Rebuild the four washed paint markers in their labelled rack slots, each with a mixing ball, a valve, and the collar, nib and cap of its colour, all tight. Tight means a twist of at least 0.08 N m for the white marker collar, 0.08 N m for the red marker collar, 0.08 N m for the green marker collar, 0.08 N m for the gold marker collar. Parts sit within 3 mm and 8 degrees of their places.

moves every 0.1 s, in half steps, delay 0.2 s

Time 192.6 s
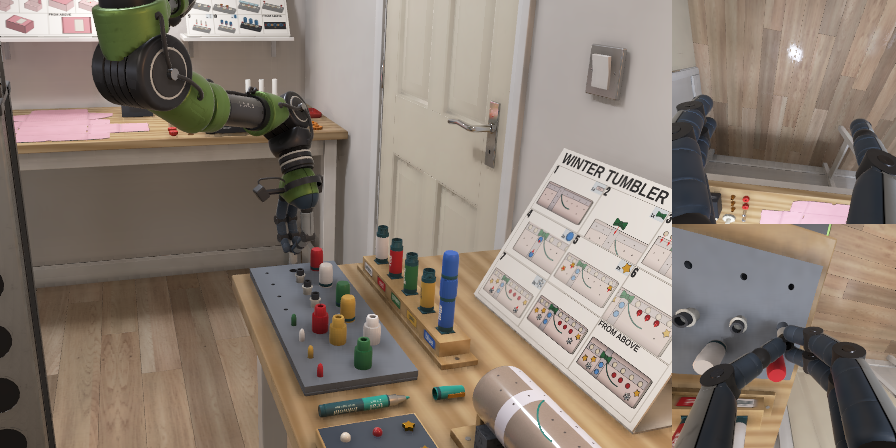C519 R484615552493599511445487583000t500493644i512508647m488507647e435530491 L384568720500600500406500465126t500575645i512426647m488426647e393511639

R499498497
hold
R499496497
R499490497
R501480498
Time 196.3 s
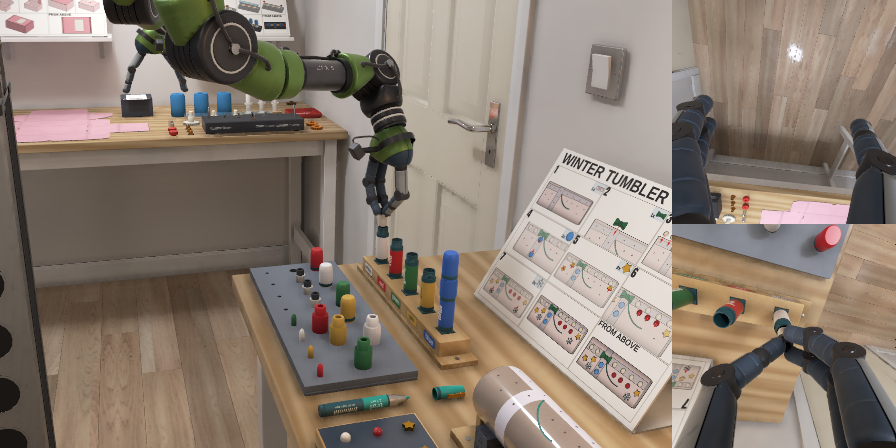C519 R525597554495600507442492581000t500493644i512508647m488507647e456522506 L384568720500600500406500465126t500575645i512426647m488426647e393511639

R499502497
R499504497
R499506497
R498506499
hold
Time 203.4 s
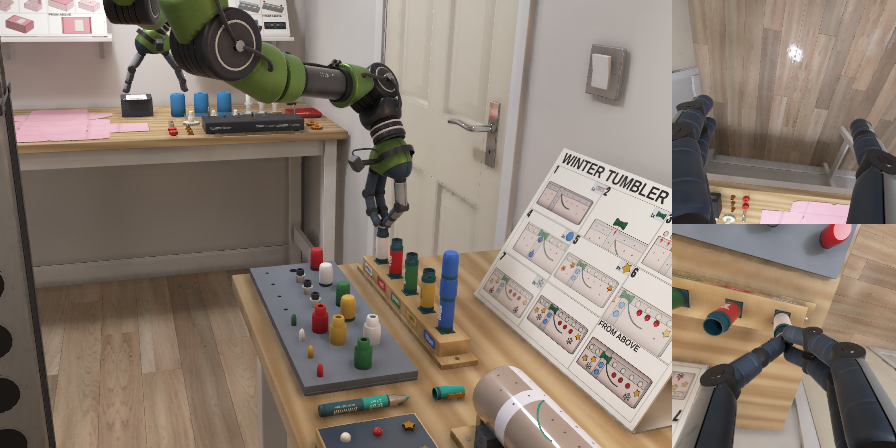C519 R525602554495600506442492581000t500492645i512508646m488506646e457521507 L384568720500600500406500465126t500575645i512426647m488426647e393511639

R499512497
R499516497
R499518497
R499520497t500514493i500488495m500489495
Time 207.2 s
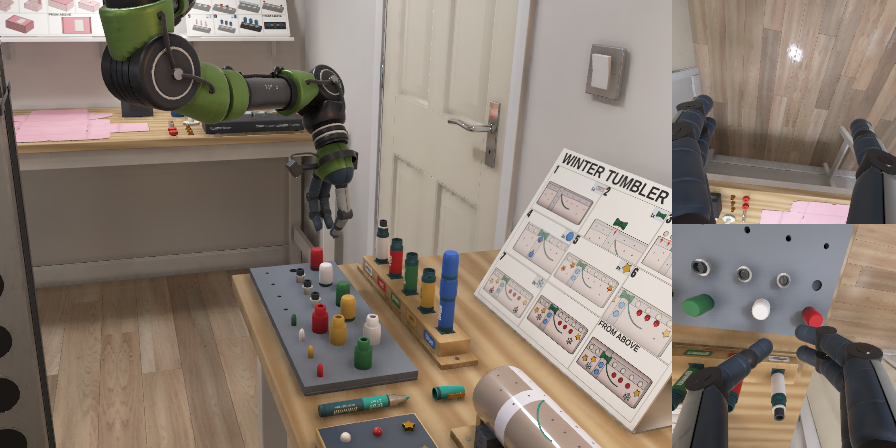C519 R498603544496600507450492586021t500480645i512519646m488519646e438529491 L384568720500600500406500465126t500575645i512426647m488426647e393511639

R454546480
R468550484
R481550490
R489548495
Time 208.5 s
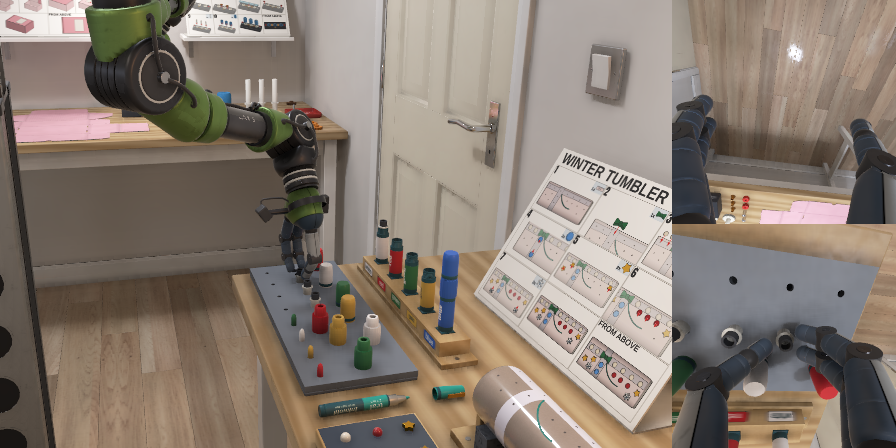C519 R487621540496600508452491587021t500480645i512519646m488519646e434530487 L384568720500600500406500465126t500575645i512426647m488426647e393511639

Rt500504500i500495500m500496500
Rt500504500m500496500
Ri500495500m500496500
Ri500499500m500499500
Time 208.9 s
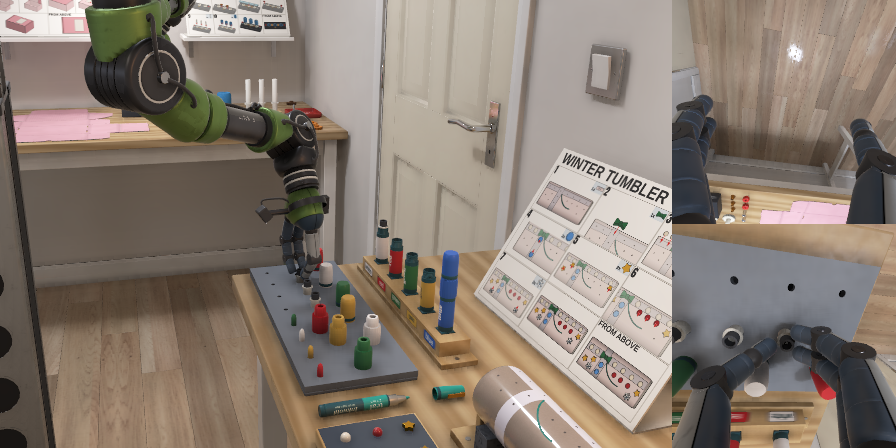C519 R487621540496600508452491587012t500485645i512514646m488514646e433530487 L384568720500600500406500465126t500575645i512426647m488426647e393511639

Rt500502499i500498499m500498499
Rt500502500i500498500m500498500
Rt500502499i500498499
Rt500505499i500495499m500496499
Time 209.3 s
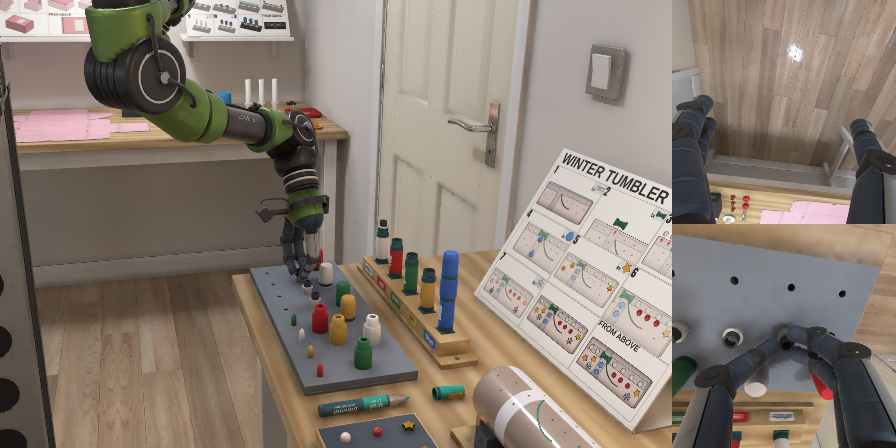C519 R487621540496600508452491587006t500488645i512511646m488512646e433530487 L384568720500600500406500465126t500575645i512426647m488426647e393511639

Rt500508496i500493497m500494497
Rt500507497
R499500497t500507497i500493497m500494497
Rm500493498
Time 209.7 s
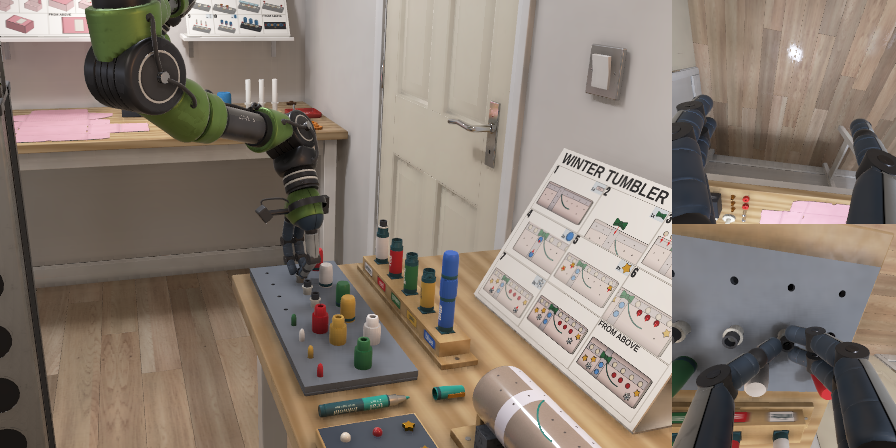C519 R487621540496600508452491587003t500490644i512510646m488510646e433530487 L384568720500600500406500465126t500575645i512426647m488426647e393511639

hold
hold
R499494497
R499486497
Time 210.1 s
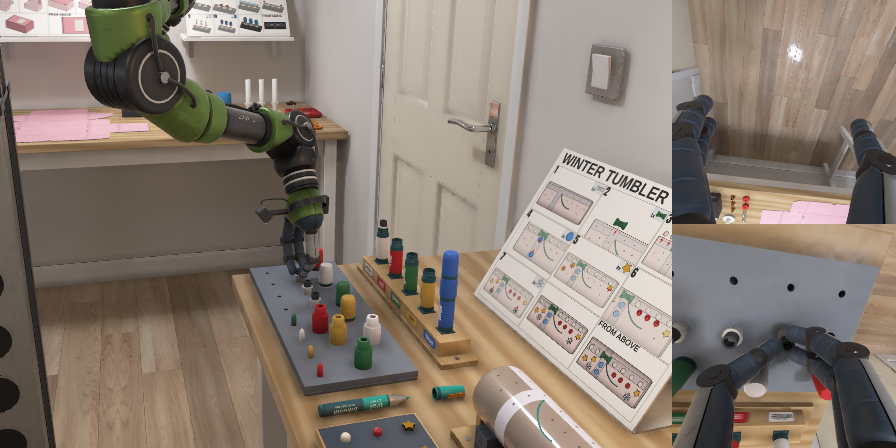C519 R487621540496600508452491587002t500490644i512510646m488510646e433530487 L384568720500600500406500465126t500575645i512426647m488426647e393511639

R499480497
R500476496
R500478496
R500480496
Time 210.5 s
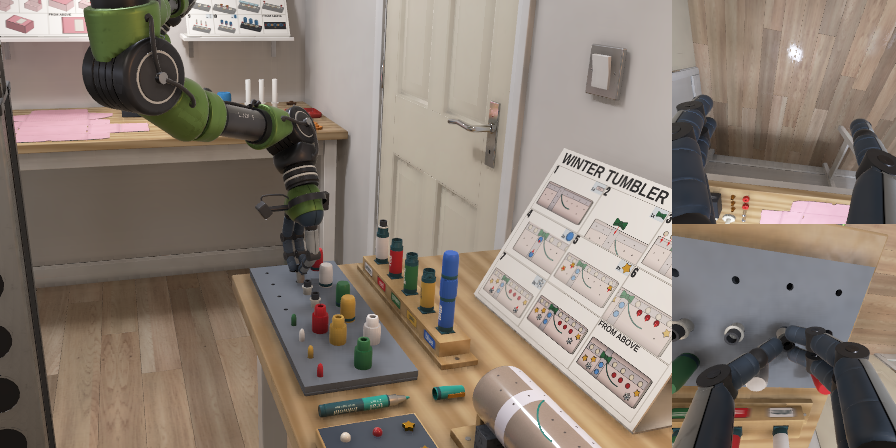C519 R487619540496600508452491587002t500490644i512510646m488510646e433530487 L384568720500600500406500465126t500575645i512426647m488426647e393511639

R499486497
hold
hold
hold
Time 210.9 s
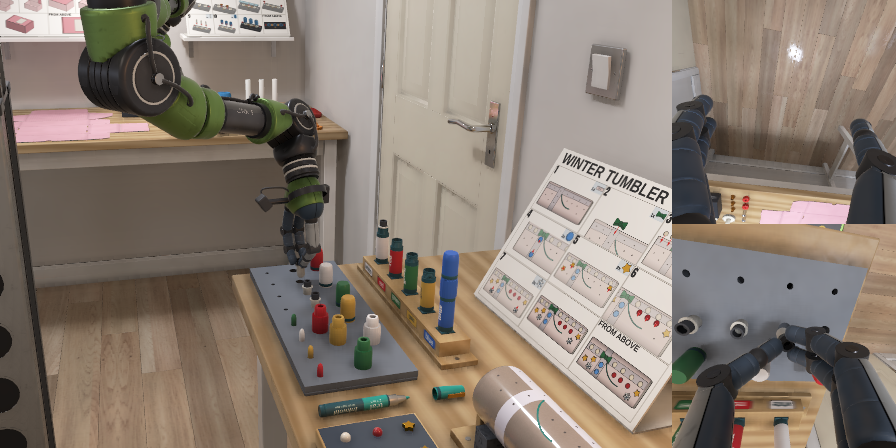C519 R487616540496600508452491587002t500490644i512510646m488510646e432530485 L384568720500600500406500465126t500575645i512426647m488426647e393511639

R499490497
R499478497
R499466497
R499456497
R501448498
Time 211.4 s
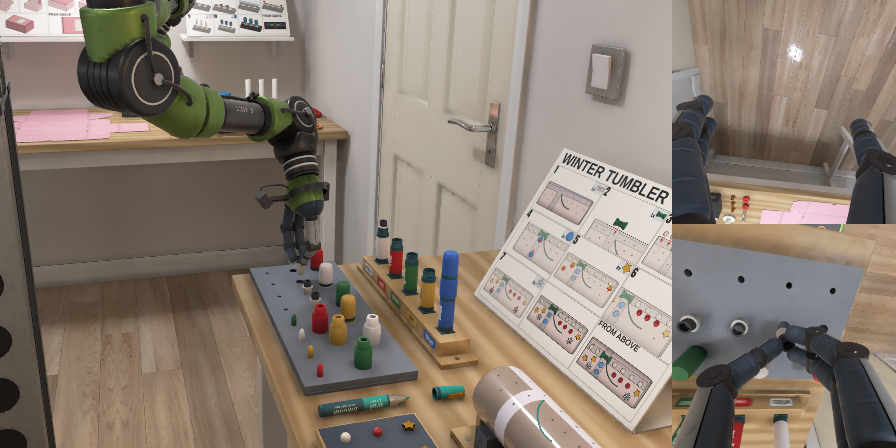C519 R487615540496600508452491587002t500490644i512510646m488510646e432530485 L384568720500600500406500465126t500575645i512426647m488426647e393511639

R508442497502500501500
R521440496
R537442494503498503500
R554450495505498504500
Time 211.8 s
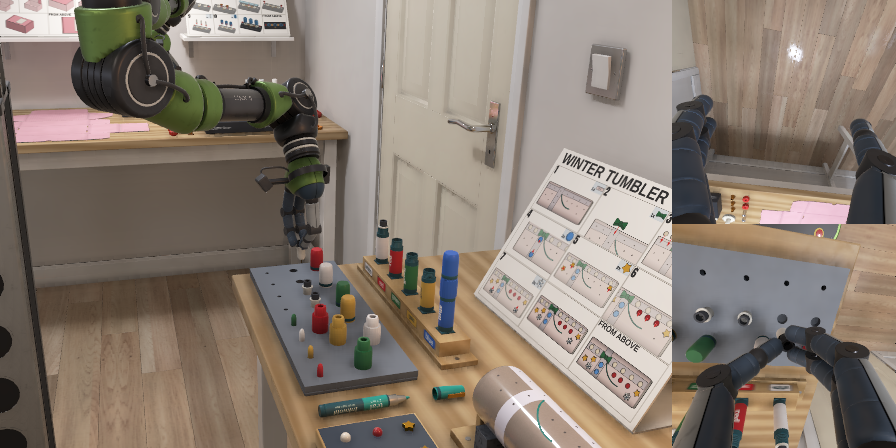C519 R488606540496600508452491587002t500490644i512510646m488510646e430530483 L384568720500600500406500465126t500575645i512426647m488426647e393511639

R567458492506498502500
R574466490506498502500
R577472492504498502500
R579478493504498502500
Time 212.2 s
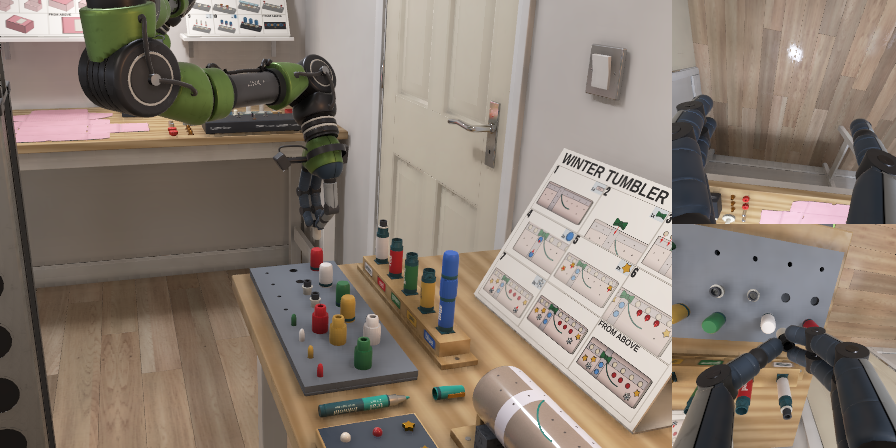C519 R496597539494599511452488587002t500490644i512510646m488510646e433530485 L384568720500600500406500465126t500575645i512426647m488426647e393511639

R579484493504498502500t500505499i500492497m500493497
R577490492506498502500
R573496492
R569498492504498500500
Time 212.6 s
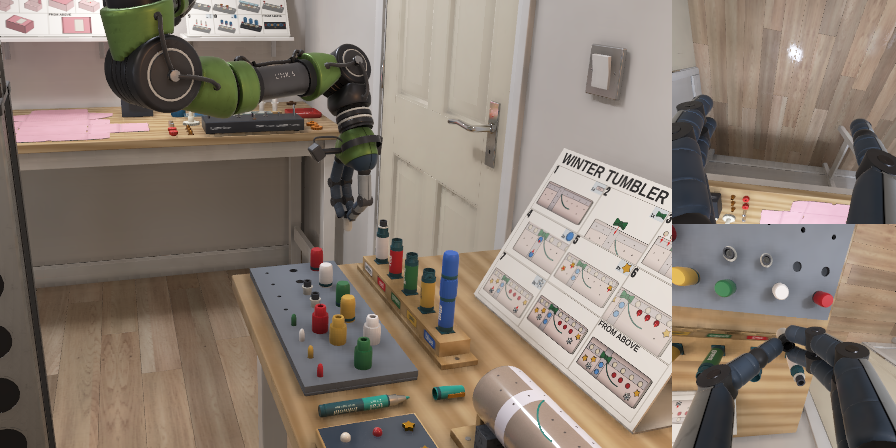C519 R510593538492599513451485586002t500490644i512510646m488510646e440529490 L384568720500600500406500465126t500575645i512426647m488426647e393511639

R564500493
R558502492503500499500t500505498i500494497m500494497
R550506491
R534512493t500504498m500495497
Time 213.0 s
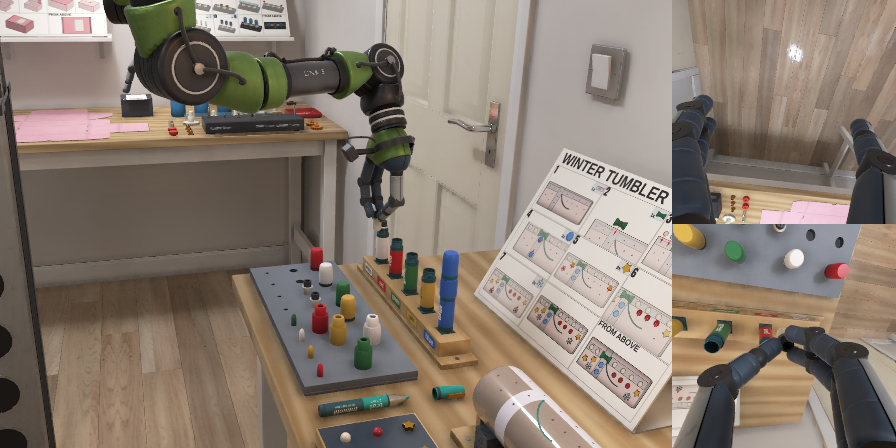C519 R522593538491598515450482585002t500490645i512509646m488509646e448527494 L384568720500600500406500465126t500575645i512426647m488426647e393511639

R519518497i500494498
R507516499t500505498m500494497
Rt500506498i500493497
Rm500493497
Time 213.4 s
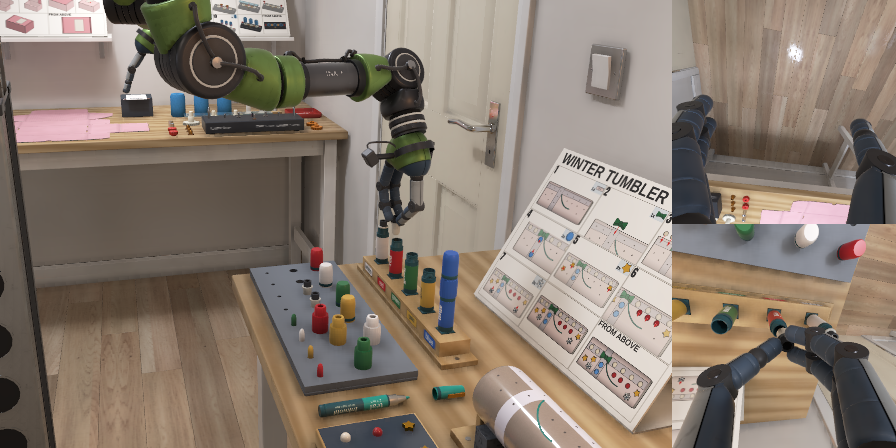C519 R529595537491598516450482585003t500490644i512509646m488509646e453525496 L384568720500600500406500465126t500575645i512426647m488426647e393511639

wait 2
R499500497
R499502497
R497504497
R497504497
